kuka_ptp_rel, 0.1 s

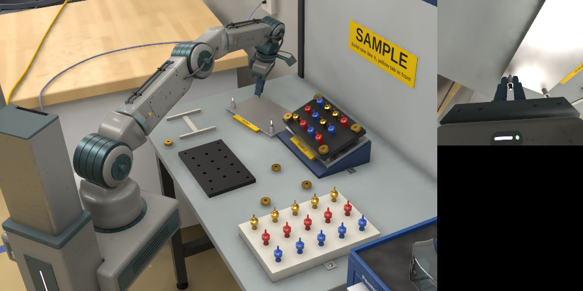R joints 7 68 -14 35 25 83 67, 757 -87 839, -3 21 -98, -99 -11 0, 12. Torso joints 436. Base. Camera -816 -844 1782, 72 43 -55, 47 -88 -7

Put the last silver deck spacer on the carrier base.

PTP_REL {A1 0.00, A2 0.06, A3 0.02, A4 0.11, A5 0.00, A6 -0.17, A7 -0.05}
GRIP(0.2)
